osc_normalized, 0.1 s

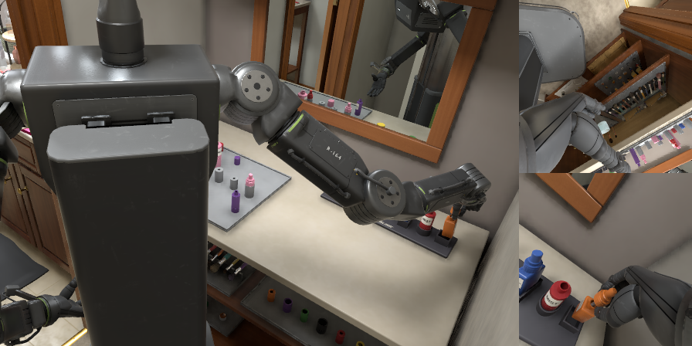R 70 -811 934, 7 -8 -99, 52 -85 11, 10, tips 12 27 104, 21 54 106, 4 45 103, -9 36 47, -18 35 42. L 145 114 816, 64 -73 22, -5 25 97, 81, tips 13 10 103, 18 -89 104, 3 -90 105, -11 -90 102, -24 -88 86. Base. Camera -620 -2 1621, 78 -28 -56, -28 -96 8

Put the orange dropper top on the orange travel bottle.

[0.000, 0.000, -0.046, 0.000, 0.000, 0.000, 0.99, 0.000, 0.000, 0.000, 0.000, 0.000, 0.000, 0.000, 0.000, 0.000, 0.000, 0.000, 0.000, 0.000, 0.000, 0.000, 0.000, 0.000, 0.000, 0.000, 0.000, 0.000, -1.00, 0.000, 0.000, 0.000, 0.000, 0.000, 0.000, 0.000, 0.000, 0.000, 0.000, 0.000, 0.000, 0.000, 0.000, 0.000, 0.000, 0.000, 0.000]
